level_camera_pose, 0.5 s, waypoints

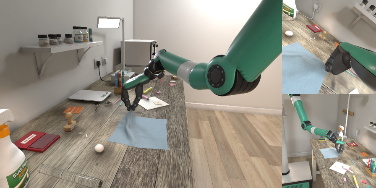R -45 338 781, -9 100 1, -99 -9 5, 0, tips 22 47 154, 30 63 155, 6 59 154. Camera 401, 0 33 94, 100 -1 0
R489585445491600501401491505000t500500500i500500500m500500500

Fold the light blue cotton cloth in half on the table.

R490583445490600500401490505000t502522492i499485494m500496498
